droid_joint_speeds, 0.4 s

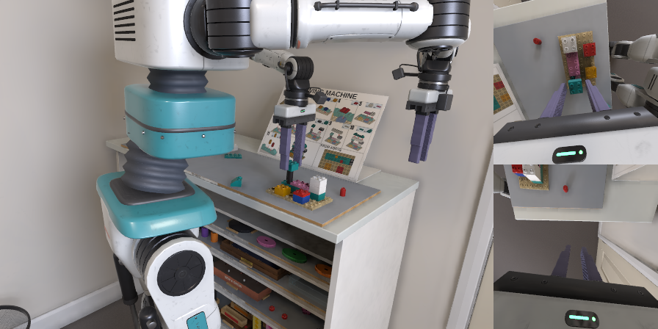R joints 95 33 -102 68 -83 83 -65, 576 -242 157, -1 0 -100, 99 17 0, 26. L joints 86 14 -101 104 -97 79 15, 374 4 91, 0 0 -100, -97 -25 0, 48. Torso joints 407. Base. Camera -243 -771 395, 50 81 -30, 86 -51 5

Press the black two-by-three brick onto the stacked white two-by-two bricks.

[0.00, 0.00, 0.00, 0.00, 0.00, 0.00, 0.00, 0.79, 0.01, 0.00, 0.01, 0.01, 0.01, 0.01, 0.00, 0.62, 0.000, 0.000, 0.000, 0.000]
